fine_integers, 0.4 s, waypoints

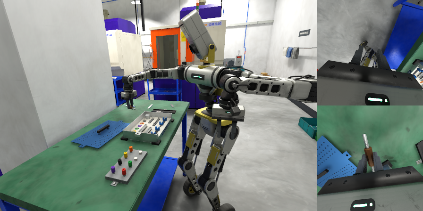R 445 -363 88, 0 0 -100, -96 -27 0, 19. L 300 385 147, 0 0 -100, 65 -76 0, 39. Base. Camera 798 775 478, -44 -84 -32, -88 48 -5
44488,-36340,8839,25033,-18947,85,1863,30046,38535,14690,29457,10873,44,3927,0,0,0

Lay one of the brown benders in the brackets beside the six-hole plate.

43499,-21980,8830,19595,-24530,-5,20,30061,38547,14718,29451,10873,51,3927,-1,1,2
